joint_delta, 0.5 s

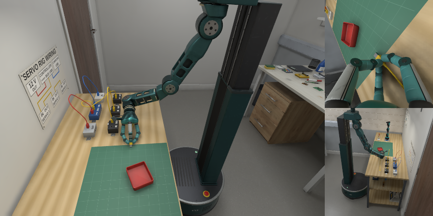R joints 2 20 50 83 -98 68, 431 199 17, -10 71 -69, 10 -69 -72, 4, tips 0 2 142, 13 8 151, -13 7 150. Torso joints 686. Base. Camera 324 857 701, -6 -82 -57, -100 3 6

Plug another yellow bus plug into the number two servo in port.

R497476582492495539520t500507496i464480467m536481467 B500500500
